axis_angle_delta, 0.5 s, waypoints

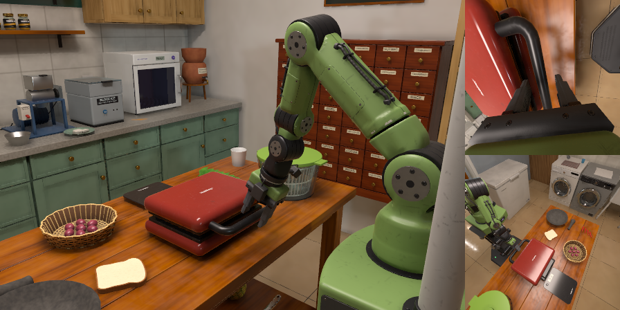R 422 -63 96, 39 0 -92, -92 0 -39, 50. Camera -120 688 559, 61 -74 -30, -77 -64 0

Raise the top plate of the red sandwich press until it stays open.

position: 0.6 0.1 -1.5; rotation: -0.19 -0.93 0.30 0.9; gripper: 1.6
